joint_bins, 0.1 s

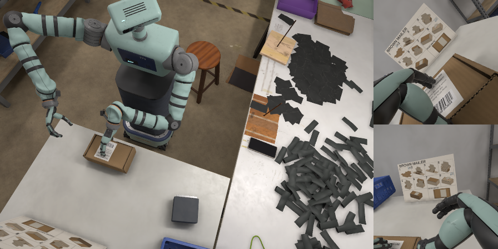R joints 118 86 -125 121 156 17 6, 554 -184 955, 18 81 -56, 98 -21 1, 53, tips 12 7 104, 18 72 105, 3 72 105. L joints 56 15 -49 106 37 -118 103, 533 -16 830, 24 0 -97, -97 0 -24, 81, tips 13 11 103, 18 -90 104, 3 -89 106. Torso joints 174. Base. Camera 819 379 1992, -42 -4 -91, -30 95 10

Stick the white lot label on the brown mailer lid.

128 128 128 128 128 128 128 166 128 128 128 128 128 128 128 128 128 128 127 131 131 130 123 128 255 128 128 128 128 128 128 128 128 128 128 128 128 128
